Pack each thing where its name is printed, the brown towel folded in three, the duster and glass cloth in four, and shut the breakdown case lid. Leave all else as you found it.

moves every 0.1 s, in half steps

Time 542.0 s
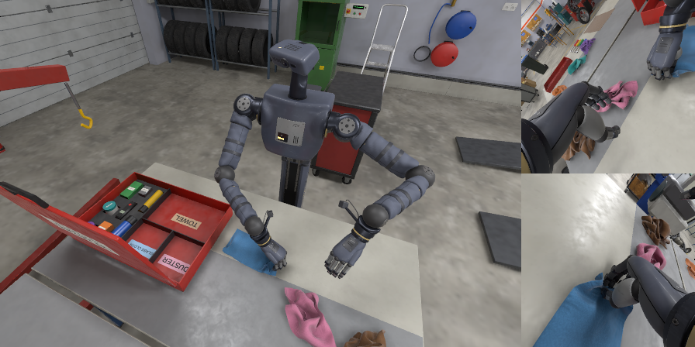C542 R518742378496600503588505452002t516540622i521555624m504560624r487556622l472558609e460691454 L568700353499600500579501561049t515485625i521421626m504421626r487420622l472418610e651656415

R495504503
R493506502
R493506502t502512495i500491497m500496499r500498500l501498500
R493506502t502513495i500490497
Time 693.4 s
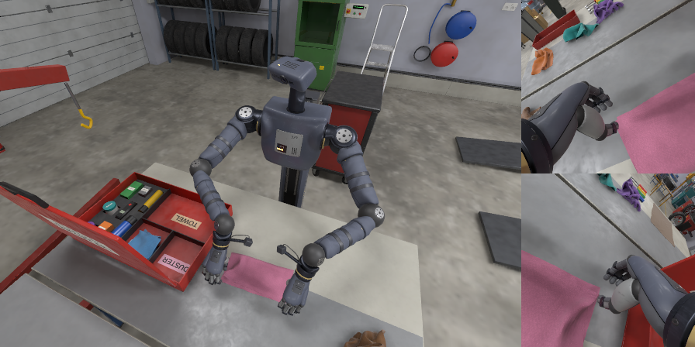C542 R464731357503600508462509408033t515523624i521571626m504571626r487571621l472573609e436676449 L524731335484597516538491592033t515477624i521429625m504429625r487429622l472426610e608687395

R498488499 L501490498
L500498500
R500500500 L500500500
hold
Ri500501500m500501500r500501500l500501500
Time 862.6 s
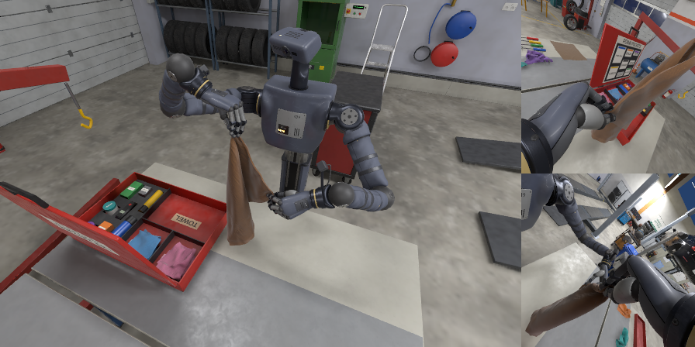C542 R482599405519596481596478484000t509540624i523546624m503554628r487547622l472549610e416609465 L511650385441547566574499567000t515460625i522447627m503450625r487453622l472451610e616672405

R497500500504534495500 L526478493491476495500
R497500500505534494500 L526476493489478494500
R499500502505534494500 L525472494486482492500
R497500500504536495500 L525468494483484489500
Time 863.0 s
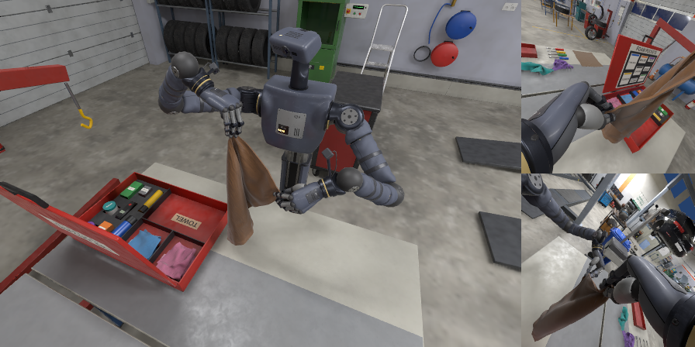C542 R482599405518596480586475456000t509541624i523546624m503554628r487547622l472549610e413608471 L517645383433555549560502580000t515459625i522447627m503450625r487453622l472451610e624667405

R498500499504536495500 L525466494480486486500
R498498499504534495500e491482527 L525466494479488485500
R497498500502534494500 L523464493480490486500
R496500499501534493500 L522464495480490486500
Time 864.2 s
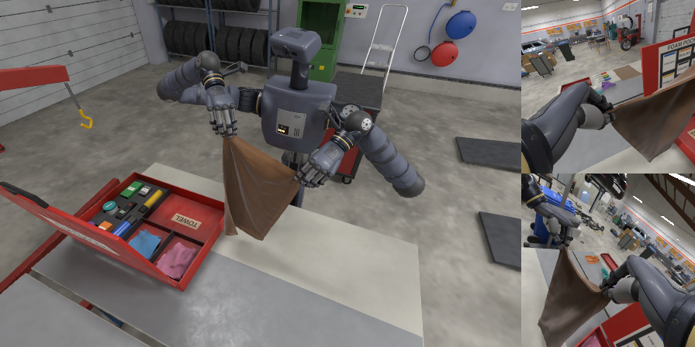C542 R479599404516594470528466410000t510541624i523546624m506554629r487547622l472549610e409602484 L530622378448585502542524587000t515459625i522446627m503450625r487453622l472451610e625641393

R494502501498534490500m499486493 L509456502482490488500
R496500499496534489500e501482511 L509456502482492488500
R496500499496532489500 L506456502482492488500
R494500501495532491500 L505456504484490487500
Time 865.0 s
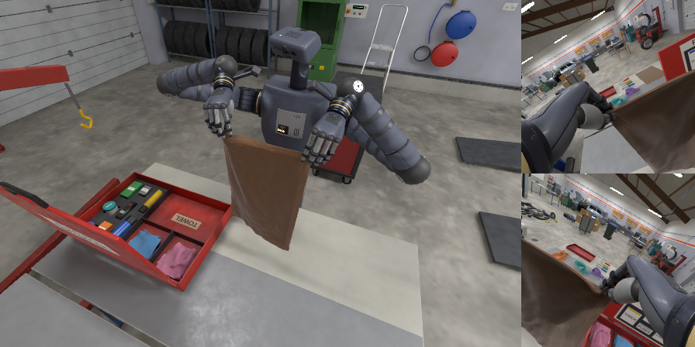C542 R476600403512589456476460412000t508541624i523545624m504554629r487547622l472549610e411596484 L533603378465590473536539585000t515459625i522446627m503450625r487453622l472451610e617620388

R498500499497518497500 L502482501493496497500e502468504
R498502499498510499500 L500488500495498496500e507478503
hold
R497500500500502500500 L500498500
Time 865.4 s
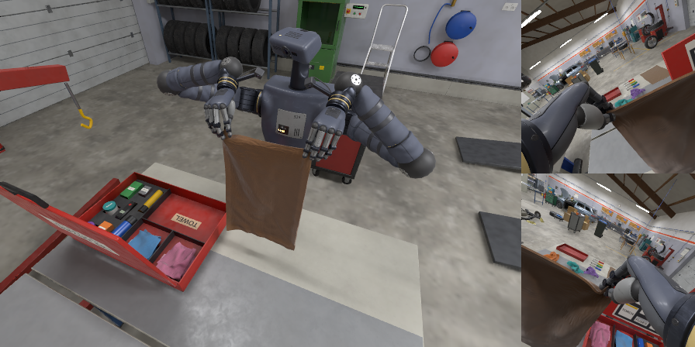C542 R476600402509588452466458416000t508541624i523545624m504555629r487547622l472549610e412595483 L533600378469589468535542583000t515459625i522446627m503450625r487453622l472451610e617615388

hold
hold
hold
hold
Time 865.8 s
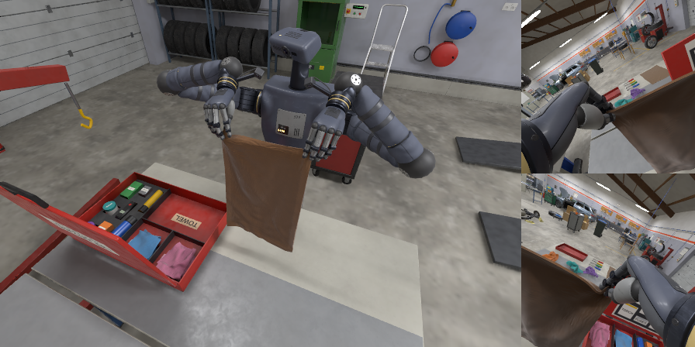C542 R476600402508588452465458416000t508541624i523545624m504555629r487547622l472549610e412595483 L533600378469589468535542583000t515459625i522446627m503450625r487453622l472451610e617615388

hold
hold
hold
hold
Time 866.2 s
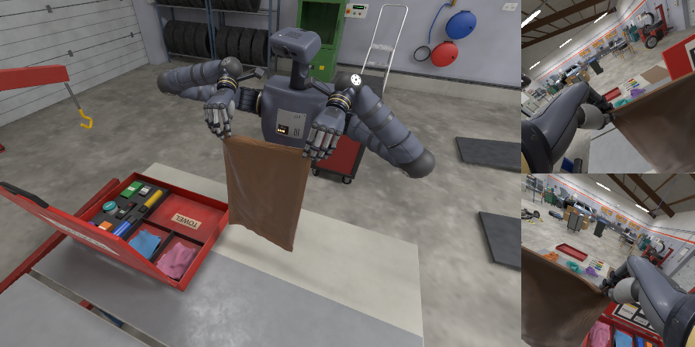C542 R476600402508588452465458416000t508541624i523545624m504555629r487547622l472549610e412595483 L533600378469589468535542583000t515459625i522446627m503450625r487453622l472451610e617615388

hold
hold
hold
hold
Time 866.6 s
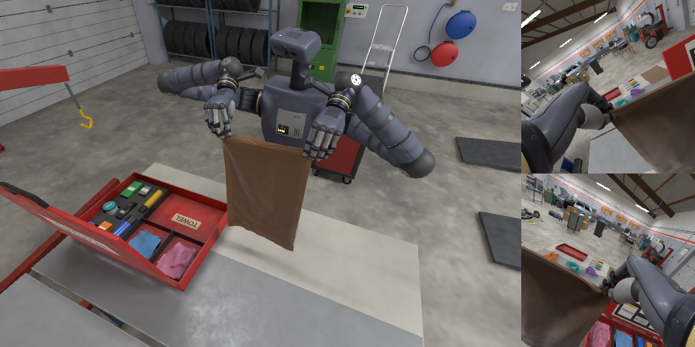C542 R476600402508588452465458416000t508541624i523545624m504555629r487547622l472549610e412595483 L533600378469589468535542583000t515459625i522446627m503450625r487453622l472451610e617615388

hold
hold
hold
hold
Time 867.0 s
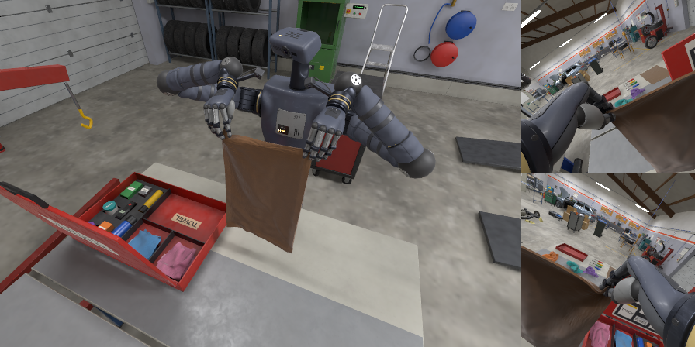C542 R476600402508588452465458416000t508541624i523545624m504555629r487547622l472549610e412595483 L533600378469589468535542583000t515459625i522446627m503450625r487453622l472451610e617615388

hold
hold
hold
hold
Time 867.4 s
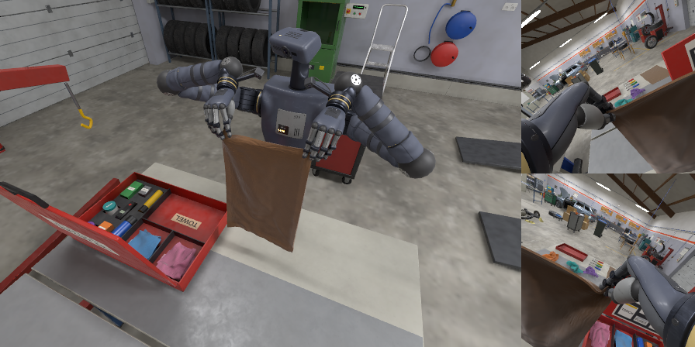C542 R476600402508588452465458416000t508541624i523545624m504555629r487547622l472549610e412595483 L533600378469589468535542583000t515459625i522446627m503450625r487453622l472451610e617615388

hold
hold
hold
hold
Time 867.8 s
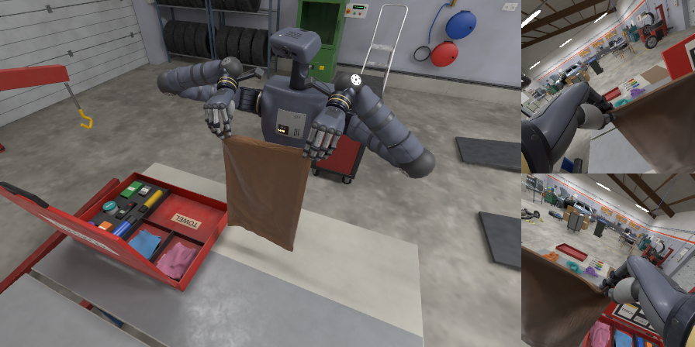C542 R476600402508588452465458416000t508541624i523545624m504555629r487547622l472549610e412595483 L533600378469589468535542583000t515459625i522446627m503450625r487453622l472451610e617615388

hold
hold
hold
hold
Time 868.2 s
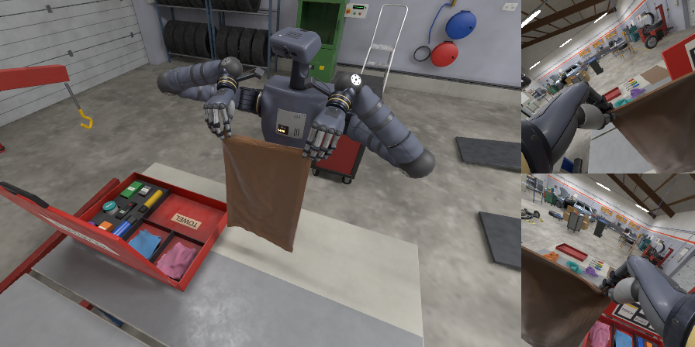C542 R476600402508588452465458416000t508541624i523545624m504555629r487547622l472549610e412595483 L533600378469589468535542583000t515459625i522446627m503450625r487453622l472451610e617615388

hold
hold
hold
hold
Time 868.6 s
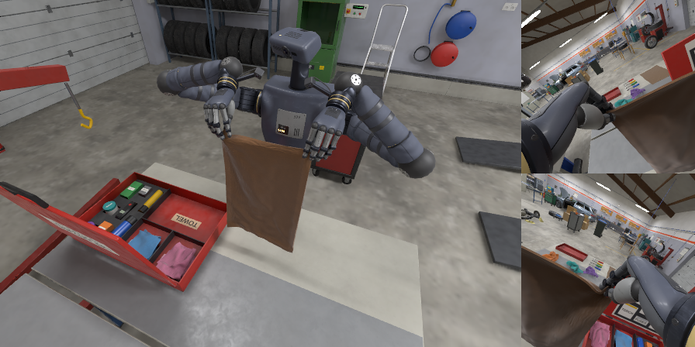C542 R476600402508588452465458416000t508541624i523545624m504555629r487547622l472549610e412595483 L533600378469589468535542583000t515459625i522446627m503450625r487453622l472451610e617615388

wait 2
B500500497
B500500485
B500500468
L496500502 B500500452
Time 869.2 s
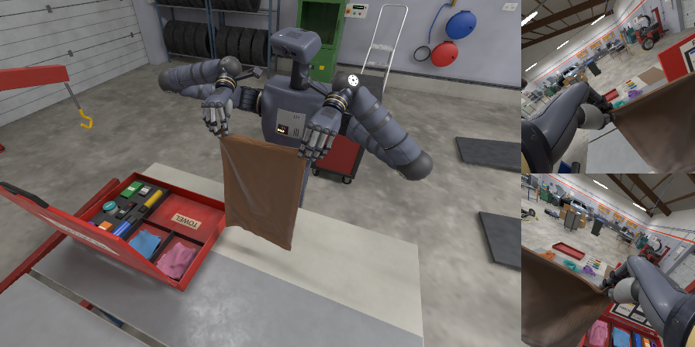C542 R472600405506588452462458418000t508541624i523545624m504555629r487547622l472549610e411595489 L528600378467589470539542582000t515459625i522446627m503450625r487453622l472451610e612615385

R493500505 B500500441
R493500505 B500500435
L497498503 B500500436
R502498501 B500500442
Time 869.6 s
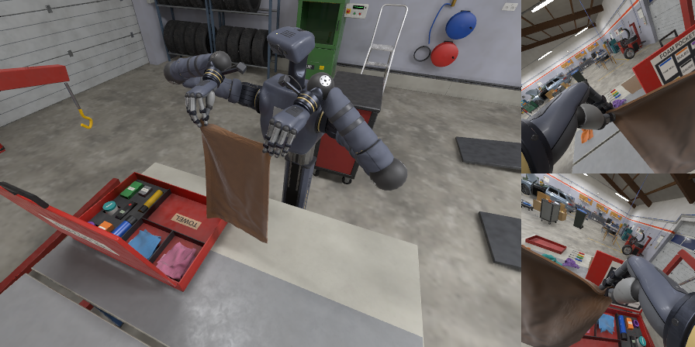C542 R453600421497588452447458427000t508541624i523545624m504555629r487547622l472549610e411595514 L504600384462590476554542573000t515459625i522446627m503450625r487453622l472451610e588615375

B500500453
B500500468
L504500498 B500500486
R504500495 L505500497
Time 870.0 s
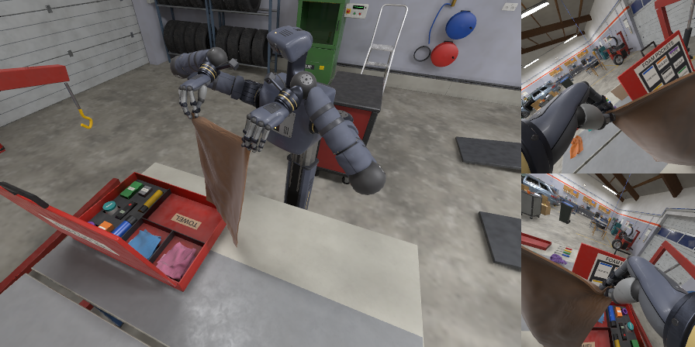C542 R446600431492588452440458432000t508541624i523545624m504555629r487547622l472549610e413595528 L492600389460590480561542567000t515459625i522446627m503450625r487453622l472451610e575615371

hold
hold
hold
hold
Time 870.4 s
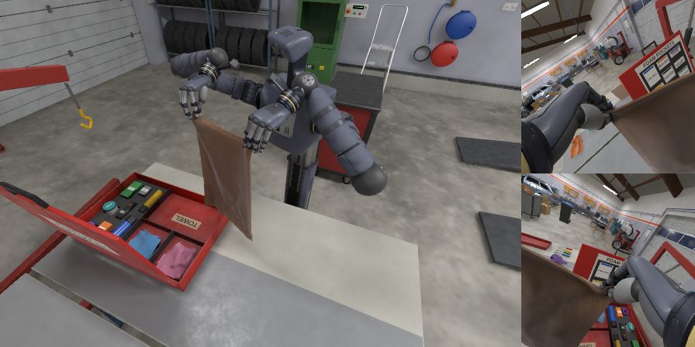C542 R447600430492588452440458432000t508541624i523545624m504555629r487547622l472549610e413595527 L493600388460589480561542567000t515459625i522446627m503450625r487453622l472451610e576615371

hold
hold
hold
hold
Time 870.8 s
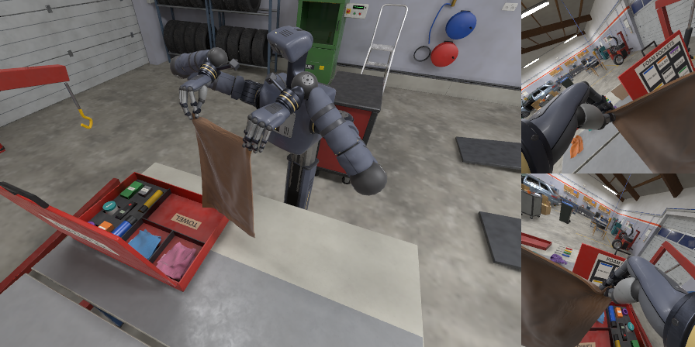C542 R446600430492588452440458432000t508541624i523545624m504555629r487547622l472549610e413595527 L493600388460589480561542567000t515459625i522446627m503450625r487453622l472451610e576615371

hold
hold
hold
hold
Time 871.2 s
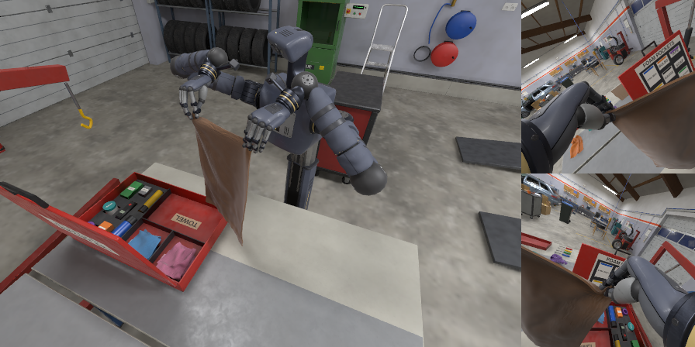C542 R446600430492588452440458432000t508541624i523545624m504555629r487547622l472549610e413595527 L493600388460589480561542567000t515459625i522446627m503450625r487453622l472451610e576615371

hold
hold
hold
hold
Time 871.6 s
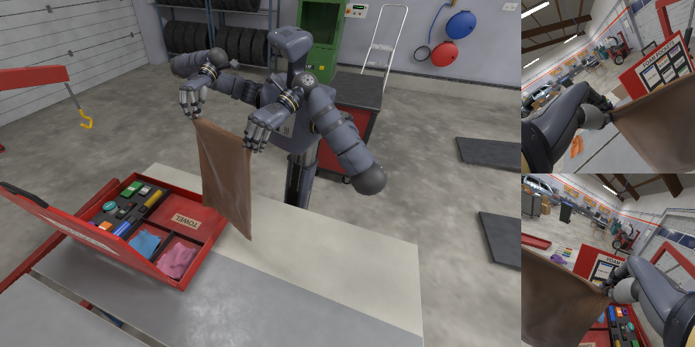C542 R446600430492588452440458432000t508541624i523545624m504555629r487547622l472549610e413595527 L493600388460589480561542567000t515459625i522446627m503450625r487453622l472451610e576615371

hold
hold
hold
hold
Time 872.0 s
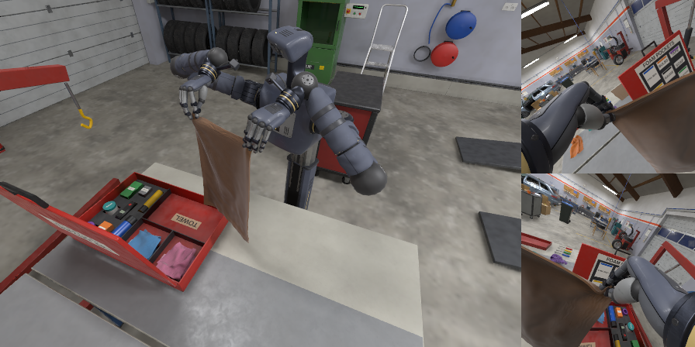C542 R446600430492588452440458432000t508541624i523545624m504555629r487547622l472549610e413595527 L493600388460589480561542567000t515459625i522446627m503450625r487453622l472451610e576615371

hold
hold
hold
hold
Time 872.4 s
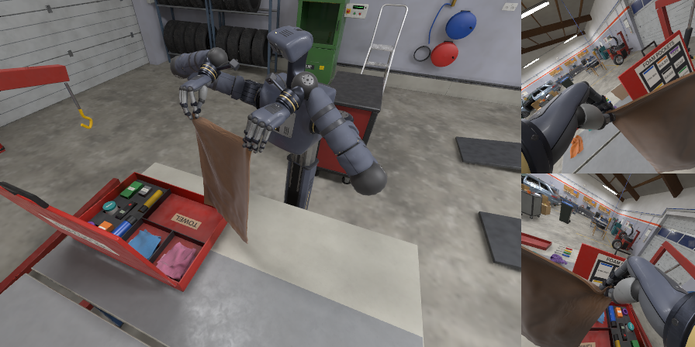C542 R446600430492588452440458432000t508541624i523545624m504555629r487547622l472549610e413595527 L493600388460589480561542567000t515459625i522446627m503450625r487453622l472451610e576615371

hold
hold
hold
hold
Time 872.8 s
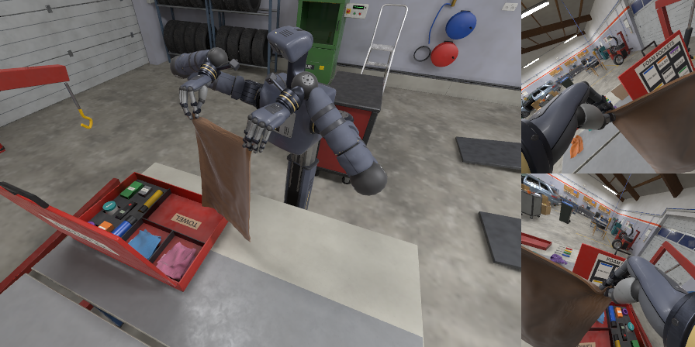C542 R446600430492588452440458432000t508541624i523545624m504555629r487547622l472549610e413595527 L493600388460589480561542567000t515459625i522446627m503450625r487453622l472451610e576615371

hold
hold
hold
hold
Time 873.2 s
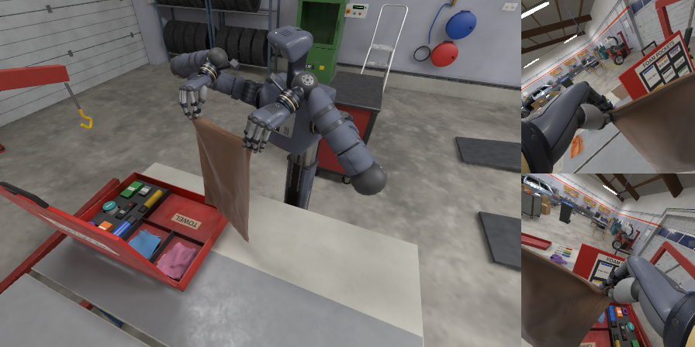C542 R446600430492588452440458432000t508541624i523545624m504555629r487547622l472549610e413595527 L493600388460589480561542567000t515459625i522446627m503450625r487453622l472451610e576615371

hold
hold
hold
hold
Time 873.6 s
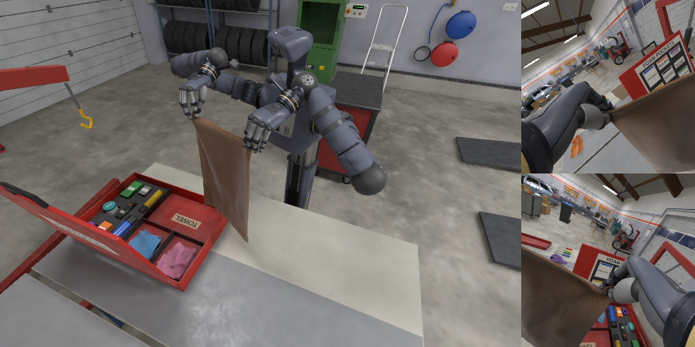C542 R446600430492588452440458432000t508541624i523545624m504555629r487547622l472549610e413595527 L493600388460589480561542567000t515459625i522446627m503450625r487453622l472451610e576615371

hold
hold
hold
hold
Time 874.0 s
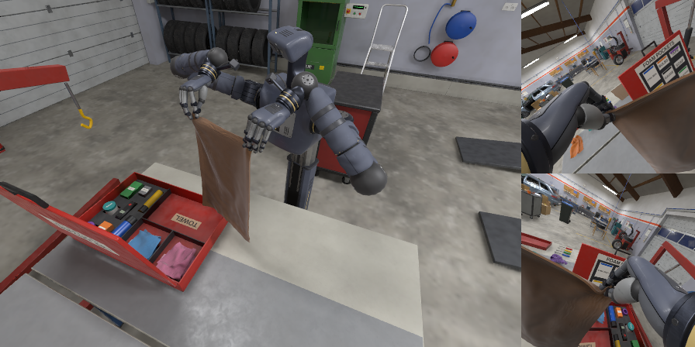C542 R446600430492588452440458432000t508541624i523545624m504555629r487547622l472549610e413595527 L493600388460589480561542567000t515459625i522446627m503450625r487453622l472451610e576615371

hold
R496500502 L497500503
R492500504 L494500508e503484503
R484500510501498498500 L487500516e503476503
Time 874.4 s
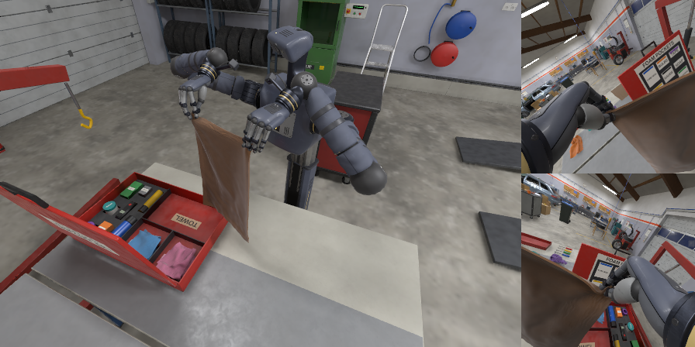C542 R446600430492588452440458432000t508541624i523545624m504555629r487547622l472549610e413595527 L492600389460590480561542567000t515459625i522446627m503450625r487453622l472451610e576614371

R476500514503496500500 L484498523501502498500e487478503
R468500518503494500500 L479500529503502500500e482478503
R464500520503494500500 L475500531503502500500e482470506
R464500520503494500500 L474502533e475474506
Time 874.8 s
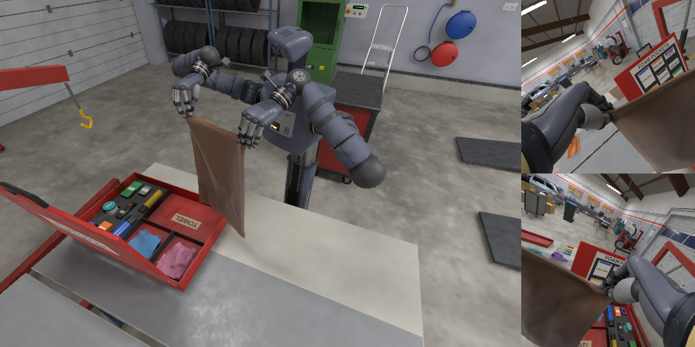C542 R439600434494589454442460429000t508541624i523545624m504555629r487547622l472549610e412599534 L488600395460590482562541567000t515459625i522446627m503450625r487453622l472451610e573608372

R465500518 L475500531503502500500e467480506
R465500518500494500500 L475500531e471476507
R465502518503494500500 L475500531503500500500e477468510
R464500520503494500500 L475500531503502500500e476472511
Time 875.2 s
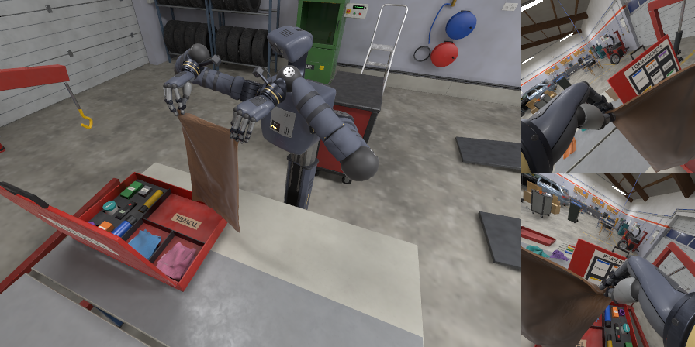C542 R432600437496589455445460426000t508541624i523545624m504555629r487547622l472549610e411603542 L483600401461590483562540567000t515459625i522446627m503450625r487453622l472451610e566603373

R465500518503494500500 L475500531501502498500
R464500520503496500500 L475502531503502497500
R465500518503496500500 L475502531503502500500e473478511
R465500518503494500500 L475500531503502500500e483466515
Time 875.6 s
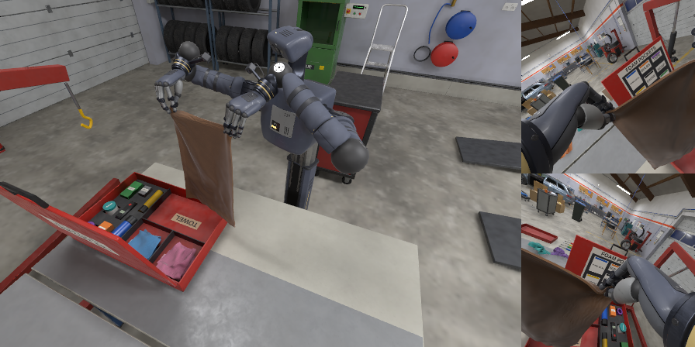C542 R424601442499590457448463423000t508541624i523545624m504555629r487547622l472549610e412607548 L476601409461591486564538567000t515459625i522446627m503450625r487453622l472451610e560598376

R465500518503494500500 L476500532e477470515
R464500520503494500500 L476500532503502500500
R464502520503494500500 L475500531
R463502517 L475500531503502500500
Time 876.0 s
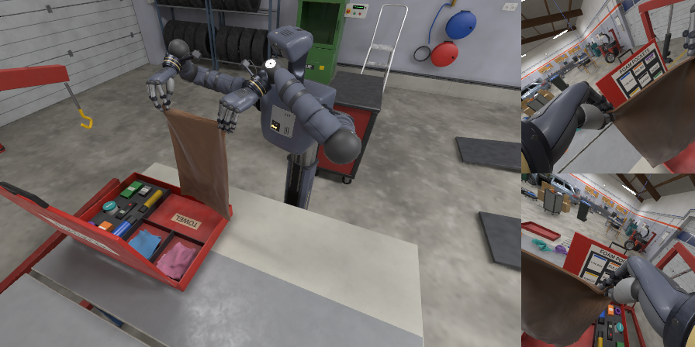C542 R417601446501591459451464420000t508541624i523545624m504555629r487547622l472549610e413609552 L472601415462592488565536567000t515459625i522446627m503450625r487453622l472451610e553594379

R463502517503496500500 L475502531
R465500518503494500500 L475502531503500500500
R465500521503494500500 L476500530503500500500
R465500521503494500500 L476500530503502500500e479478519
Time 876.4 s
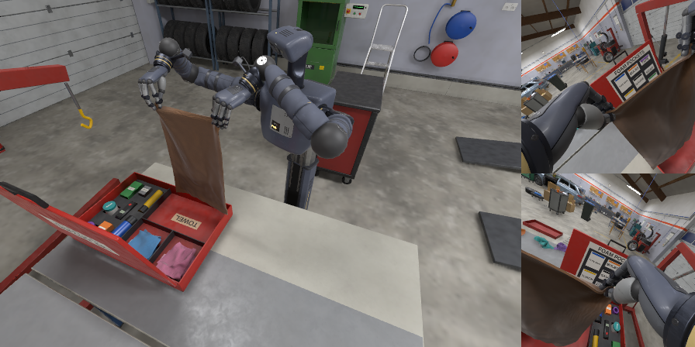C542 R408601450503592461455466417000t508541624i523545624m504555629r487547622l472549610e413611555 L465601423462592490565534568000t515459625i522446627m503450625r487453622l472451610e545592383

R468500518 L478502531503502500500e487468523
R472502516503498500500 L479500529503502500500e485474521
R475504515503498500500 L481502523
R480504515 L482504519503502500500
